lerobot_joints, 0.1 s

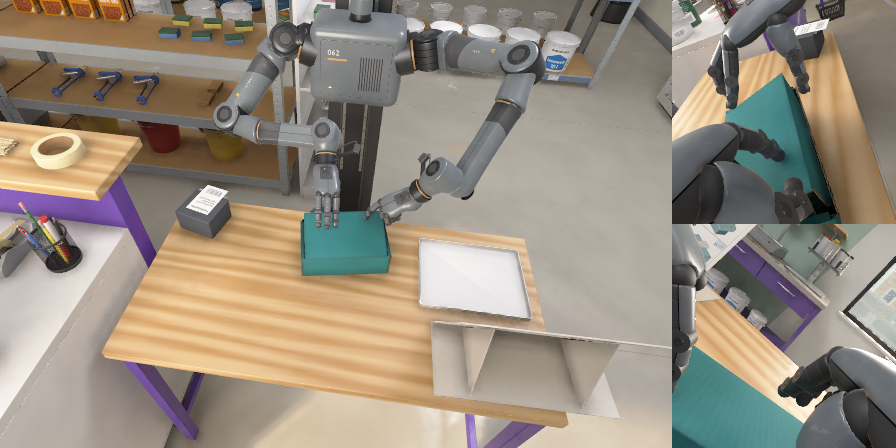R joints 36 40 -62 123 3 -80 72, 523 -13 942, 23 3 -97, 96 14 23, 90, tips 17 -7 123, 28 97 126, 6 101 124, -18 102 121. L joints 95 72 -125 99 -24 36 112, 491 149 923, -24 -4 -97, -39 92 6, 3, tips 35 -56 109, 30 -110 120, 6 -41 64, -13 -37 59. Torso joints 672. Base. Camera 1311 75 1752, -68 -6 -73, -13 99 3
{"right_j1.pos": 35.9, "right_j2.pos": 39.7, "right_j3.pos": -62.2, "right_j4.pos": 123.3, "right_j5.pos": 2.7, "right_j6.pos": -80.4, "right_j7.pos": 71.9, "right_grip.pos": 94, "right_thumb_x.pos": 16.8, "right_thumb_y.pos": -7.5, "right_thumb_z.pos": 123.1, "right_index_x.pos": 28.2, "right_index_y.pos": 97.4, "right_index_z.pos": 126.1, "right_middle_x.pos": 5.6, "right_middle_y.pos": 101.5, "right_middle_z.pos": 124.4, "right_ring_x.pos": -17.6, "right_ring_y.pos": 102.4, "right_ring_z.pos": 121.1, "left_j1.pos": 94.5, "left_j2.pos": 72.2, "left_j3.pos": -124.8, "left_j4.pos": 99.3, "left_j5.pos": -23.8, "left_j6.pos": 35.7, "left_j7.pos": 112.1, "left_grip.pos": 3, "left_thumb_x.pos": 35.4, "left_thumb_y.pos": -55.5, "left_thumb_z.pos": 109.1, "left_index_x.pos": 29.5, "left_index_y.pos": -110.0, "left_index_z.pos": 120.5, "left_middle_x.pos": 5.6, "left_middle_y.pos": -40.6, "left_middle_z.pos": 64.5, "left_ring_x.pos": -13.0, "left_ring_y.pos": -37.4, "left_ring_z.pos": 59.2, "t1.pos": 671.5, "forward.pos": 0.0, "left.pos": 0.0, "turn_left.pos": 0.0}

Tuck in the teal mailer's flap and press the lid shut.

{"right_j1.pos": 31.4, "right_j2.pos": 44.9, "right_j3.pos": -61.7, "right_j4.pos": 126.9, "right_j5.pos": -5.3, "right_j6.pos": -77.3, "right_j7.pos": 75.0, "right_grip.pos": 96, "right_thumb_x.pos": 17.2, "right_thumb_y.pos": -7.8, "right_thumb_z.pos": 123.2, "right_index_x.pos": 29.0, "right_index_y.pos": 102.0, "right_index_z.pos": 124.4, "right_middle_x.pos": 5.6, "right_middle_y.pos": 102.4, "right_middle_z.pos": 124.1, "right_ring_x.pos": -17.3, "right_ring_y.pos": 102.2, "right_ring_z.pos": 121.1, "left_j1.pos": 93.5, "left_j2.pos": 71.4, "left_j3.pos": -124.9, "left_j4.pos": 99.2, "left_j5.pos": -24.0, "left_j6.pos": 34.8, "left_j7.pos": 111.7, "left_grip.pos": 3, "left_thumb_x.pos": 35.5, "left_thumb_y.pos": -55.7, "left_thumb_z.pos": 109.0, "left_index_x.pos": 29.4, "left_index_y.pos": -109.5, "left_index_z.pos": 121.1, "left_middle_x.pos": 5.6, "left_middle_y.pos": -40.9, "left_middle_z.pos": 65.1, "left_ring_x.pos": -12.8, "left_ring_y.pos": -37.5, "left_ring_z.pos": 59.1, "t1.pos": 672.0, "forward.pos": -0.1, "left.pos": 0.1, "turn_left.pos": 0.0}
